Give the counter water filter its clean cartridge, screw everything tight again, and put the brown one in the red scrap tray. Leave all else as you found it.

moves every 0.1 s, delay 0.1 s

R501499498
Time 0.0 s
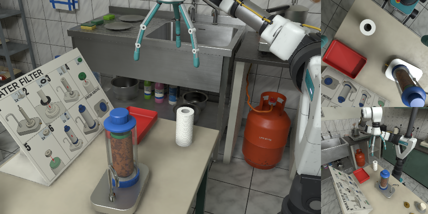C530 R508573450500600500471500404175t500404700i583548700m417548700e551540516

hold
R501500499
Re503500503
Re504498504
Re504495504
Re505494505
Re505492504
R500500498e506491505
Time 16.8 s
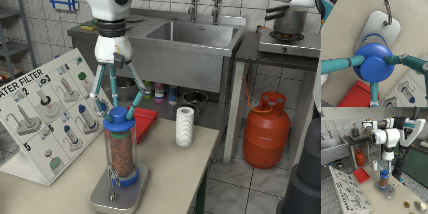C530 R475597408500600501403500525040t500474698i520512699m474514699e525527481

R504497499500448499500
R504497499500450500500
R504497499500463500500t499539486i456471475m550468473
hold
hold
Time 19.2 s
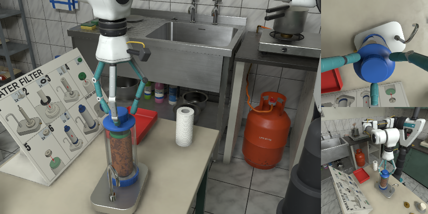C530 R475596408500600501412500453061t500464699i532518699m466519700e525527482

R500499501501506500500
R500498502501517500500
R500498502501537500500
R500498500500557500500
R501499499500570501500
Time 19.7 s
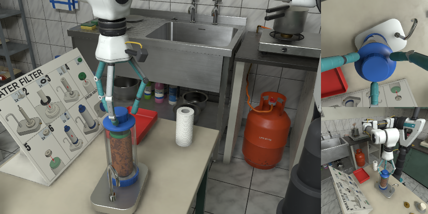C530 R475596409500600501406501466061t500463700i532518699m468519700e525527482

R501499499500576501500
R501499499500577501500
R501499499500578500500
R501499499500579500500
R501500499500579500500
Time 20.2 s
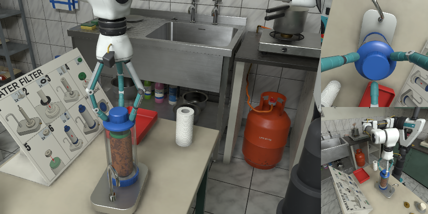C530 R475596409501600501413500550061t500463700i532518699m468519700e525527482

R501500498500579501500
R501499498500579501500
R501499498500579501500
R501499498500579500500
R501499498500578500500
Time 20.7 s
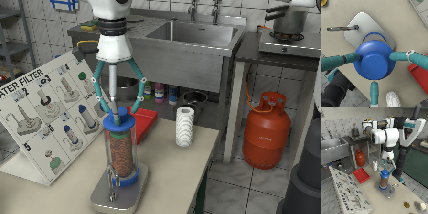C530 R476596409501600500500500600061t500463700i532518699m468519700e525527482

R501499498500578500500
R501499498501578500500
R501499498501579500500
R501499498501579500500
R501499499500579501500
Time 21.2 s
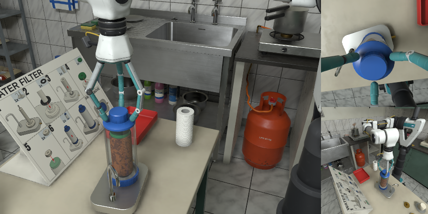C530 R476596408500600500591500541061t500463700i532518699m468519700e525527482

R501500499500579501500
R501500500500579501500
R501500499500579500500
R501500499500579500500
R501499498500578500500
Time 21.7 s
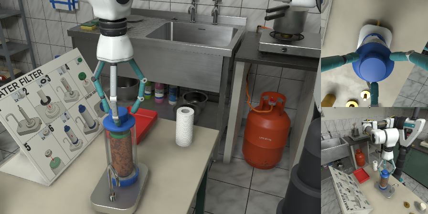C530 R476597408499600500586501450061t500463700i532518699m468519700e525528482

R501499498500578500500
R501499498500578500500
R501499499500570500500
R501499499501549500500
hold
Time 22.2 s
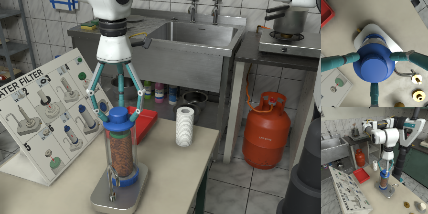C530 R475597408499600501501501400061t500463700i532518699m468519700e525528482

hold
R501499499500504500500
hold
hold
hold
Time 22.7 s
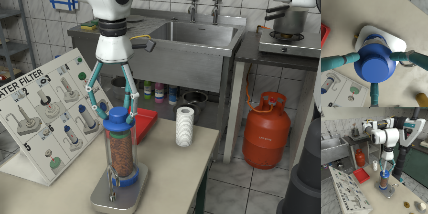C530 R475597408500600501468501405061t500463700i532518699m468519700e525528482

R499499497
R498498496t500503500i498499500m503498500
R498498496t500505500i496498500m505497500
Rt500505500
Rt500505500i496498500m505497500
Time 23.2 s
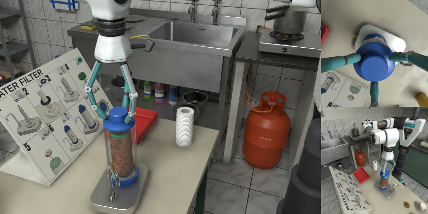C530 R475596408500600501468501405054t500467700i530517699m471517700e525528481

Rt500506500i496498500m505497500
Ri496498500m505497500
Rt500500499i496497500m505497500
Rt500500499i496497500m501500499
Rt500502499i500499500m502499499
Rt500518496i482490494m520488493
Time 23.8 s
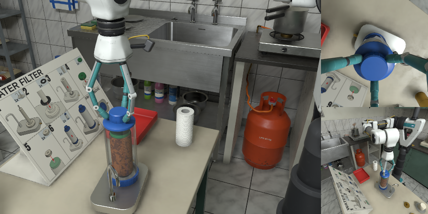C530 R475596408500600501468501405045t500470699i525514700m475514700e525528481

Rt500533489i464480484m539477483
R501499498t500543483i451472474m551470473
hold
Rm549469473
Rt500540484m549468473
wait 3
R501498498500497500500
R501498498500483500500
R500498498500466500500
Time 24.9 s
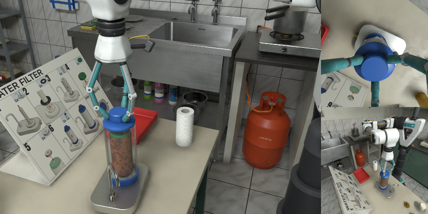C530 R475597408500600501468501405040t500473698i523513699m477514699e525528481

R500498498500453500500
R500498498500446500500
R500497498500444500500
R500497498501443500500
R500497499501442500500
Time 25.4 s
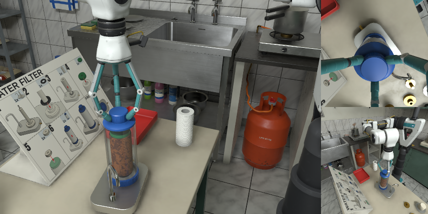C530 R475597408500600500523500403040t500473698i522514699m477514699e525528481

R500498499501442500500t500540485m549467473
R500498499500442500500
R500498498500443500500
R500498498500443500500
R500499498500443500500
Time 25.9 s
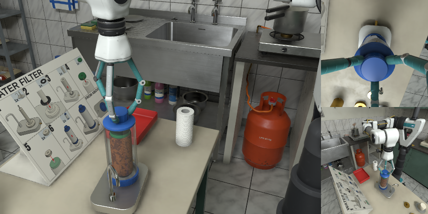C530 R475596408500600500584500446040t500474698i522514699m477514699e525528481

R500498498500442500500
R501498498500442500500
R501498498500442500500
R501498497500443500500
R501498497500443500500
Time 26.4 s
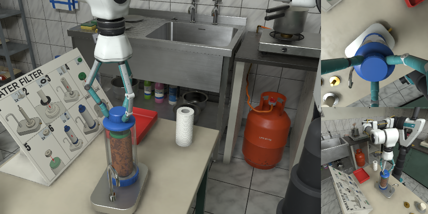C530 R475596408500600499599500512040t500474698i522514699m477514699e525527481

R501498497500443500500
R501498498500442500500
R501498498500442500500
R501498498500442500500
R502498498500443500500
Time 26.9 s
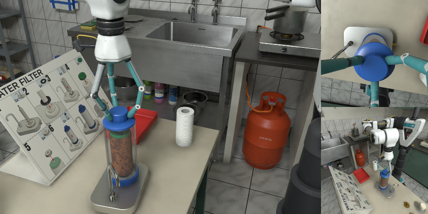C530 R475596409501600500558500582040t500474698i522514699m477514699e525527481

R502498498500443500500
R502498498500443500500
R501498498500443500500
R501498498500442500500
R501498498500442500500
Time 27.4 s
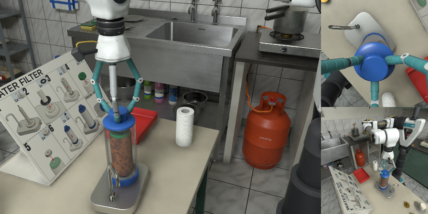C530 R475596409501600500493500600040t500474698i522514699m477514699e525527481

R501498498500442500500
R501498498500443500500
R501497498500443500500
R501497498500443500500
R501497498500443500500
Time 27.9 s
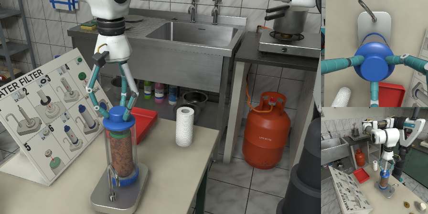C530 R475596408501600501421500561040t500474698i521514698m476514699e525527481

R501497499500443500500
R501497499500443499500
R501497499500442499500
R501497499500445499500
R501497499500459500500
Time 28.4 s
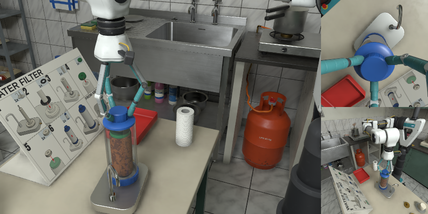C530 R475596408500600501401501490040t500473698i521514698m476513699e525527481

hold
hold
Rt499539485i454470474
hold
hold
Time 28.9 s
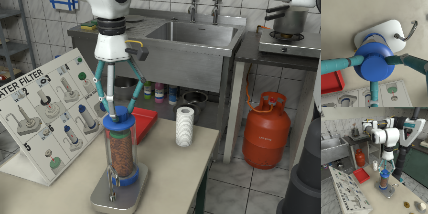C530 R475596408500600501410500456040t500473698i521514698m476513699e525527481

hold
hold
R500497499
R500496499
R500496498
R501495498
hold
hold
R501494498
R501499499
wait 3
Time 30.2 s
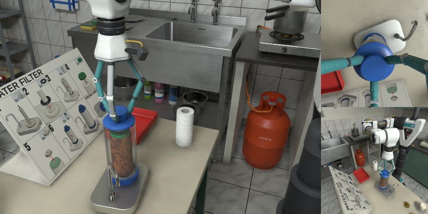C530 R474596408500600501410500456040t500473698i522513698m476513699e525527481

Rt499539486i455470475m551468472
hold
Rt499530490i465477483m540475481
Rt500510498i487492496m514491496
Rt500499500i500501500m499500500
Rt500499500i501501500
Rt500499500i501501500m499501500
Rt500499500i501501500m499501500
R501499498t500495500i506503500m494503500
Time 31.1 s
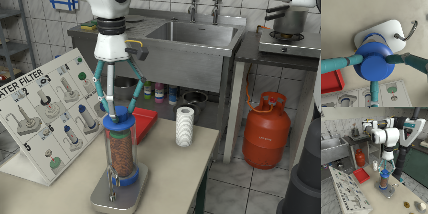C530 R474596408500600501410500456045t500470699i524515699m474515700e525527481

Rt500491500i508504500m493504500
Rt500493501m495503500
Rt500498501
R501499499500504500500
R501499499500522500500t500501500i500500501
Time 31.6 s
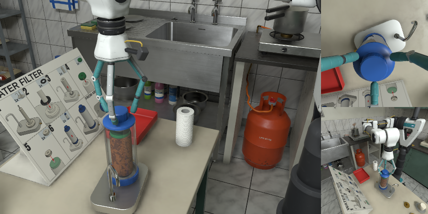C530 R475596408500600501410501456061t500463700i532519699m468518700e525527481

R501499499500543500500
R501500499500560500500
R501500498500569501500
R501499498500572501500
R501499498500573501500
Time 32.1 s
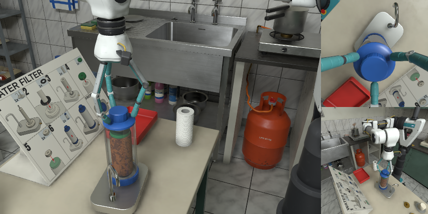C530 R475596408500600501401500516061t500463700i532519700m468518700e525527481

R501498499500574500500
R501499499500574500500
R501499499500574500500
R501499498500573500500
R501499498500573501500
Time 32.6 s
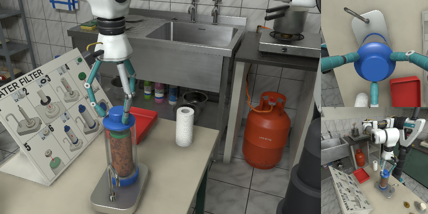C530 R475596408501600500459500591061t500463700i532519700m468518700e525527481

R501499499500574501500
R501499499500574501500
R501499499500574500500
R501499499500574500500
R501499498500574500500
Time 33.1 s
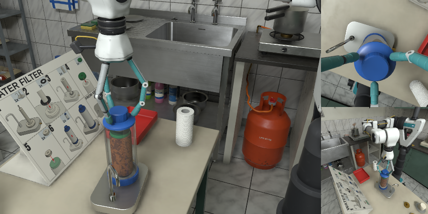C530 R475596408500600499553500585061t500463700i532519700m468518700e525527482

R501499498500574500500
R501499498500574500500
R501499498500573500500
R501499499501573500500
R501499499501574500500
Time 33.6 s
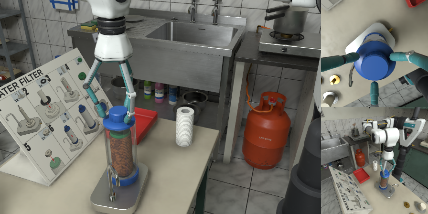C530 R475596408500600499600500503061t500463700i532519700m468518700e525528481

R501499499501574500500
R500499499500574501500
R500499499500574501500
R500499499500574501500
R501499498500574500500
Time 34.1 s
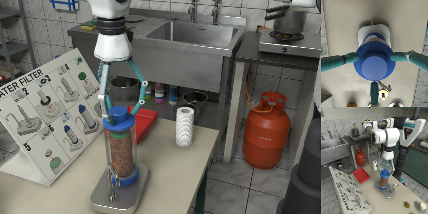C530 R475596408499600501558501419061t500463700i532519700m468518700e525528481

R501499498500573500500
R501499498500570500500
R501499498500552500500
hold
hold
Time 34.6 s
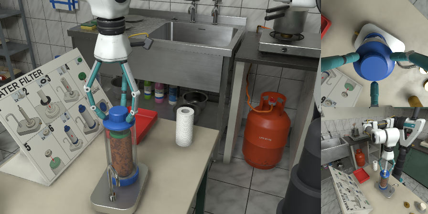C530 R475596408500600501474501403061t500463700i532519700m468518700e525528481

Rt500503500i497498500m502499500
Rt500505500i495497500m504497500
Rt500505500
Rt500505500i495497500m504497500
Rt500505500i495497500m505498500
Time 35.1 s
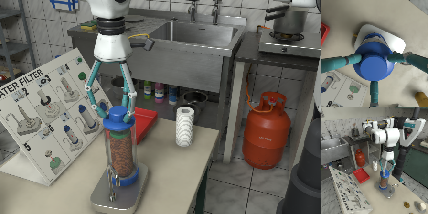C530 R475596408500600501468501405052t500467700i528517700m471516700e525528481

Rt500505500i495497500m505498500
Rt500500499i495497500m505498500
Rt500502499i498498499m501499499
Rt500517495i480488493m519489493
Rt500533489i462478483m537478484
Rt500543483i450471473m549472474
Rm548471475
hold
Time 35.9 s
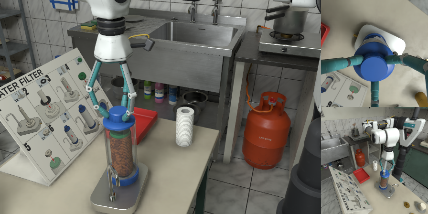C530 R475596408500600501468501405040t500473698i522513699m477514699e525528481

Rt500540485
Rm548470475
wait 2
R501498498
R501498498500498500500
R502498498500483500500
R502498498500466500500
R502498499501452500500
R501498499501446500500
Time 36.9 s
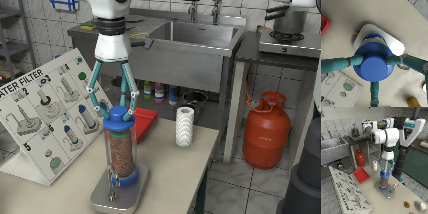C530 R475596408500600500487500401040t500473698i521513699m477514699e525528481

R501498499501443500500
R501498499500442500500
R501498499500442500500
R500498498500442500500
R500497498500442500500m548469474
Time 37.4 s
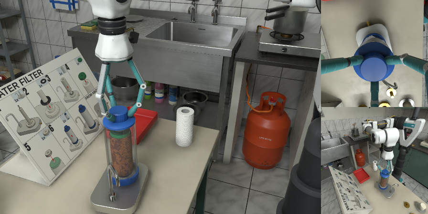C530 R475596408499600500559500419040t500473698i521514699m477514699e525528482

R500497498501442500500
R500497498500441500500
R500496497500441500500
R501496497500441500500
R501496497500442500500
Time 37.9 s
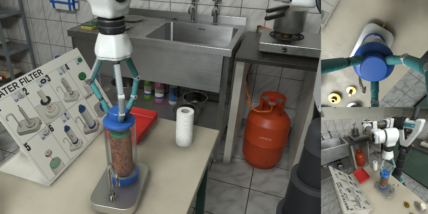C530 R475596408500600500597500476040t500473698i521514699m477514699e525528481

R501496497500442501500
R501496497500442501500i452470473
R501496497500442500500
R500496497500444500500
R500496497500459500500
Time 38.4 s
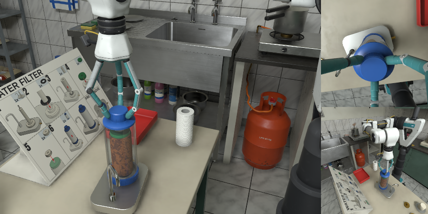C530 R475596409500600500582500557040t500473698i521514699m477514699e525527481

R501496497500475500500
hold
hold
hold
hold
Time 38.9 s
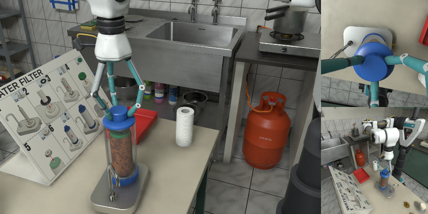C530 R475596409500600500562500578040t500473698i521514699m477514699e525527481

hold
R501496497500484500500
R501496498500467500500
R501496497500453500500
R501496497500447500500t500539486i452469473
R502495497500445500500
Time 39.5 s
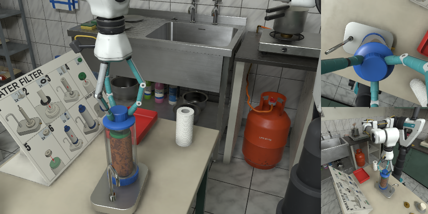C530 R475595409500600500540500591040t500473698i521514699m477514699e525527481

R502495497500444500500
R502496497500443500500
R502496497500443500500
R502496497500443500500
R502496497500444499500
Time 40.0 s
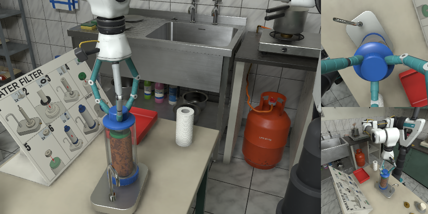C530 R475595409500600501475500597040t500473698i521514699m477514699e525527481

R502496497500444499500
R502496497500444499500
R503496497500443500500
R503496498500443500500
R503496498500443500500
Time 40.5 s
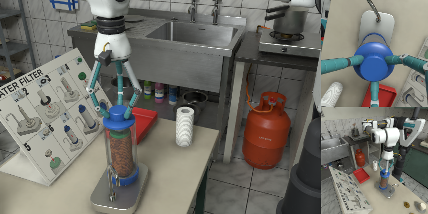C530 R474595408500600501412500548040t500473698i521514699m477514699e525527481

R503496498500444499500i453468472m548468474
R503496498500444499500
R502495499500446499500
R502495499500460500500
hold
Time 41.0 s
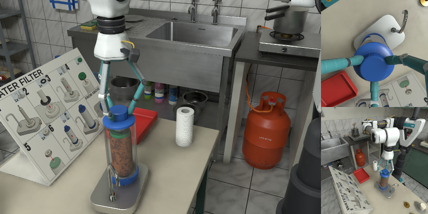C530 R474595408500600501403500475040t500473698i521513699m476513699e525527481

hold
R502496499
R502496499501499500500
hold
hold
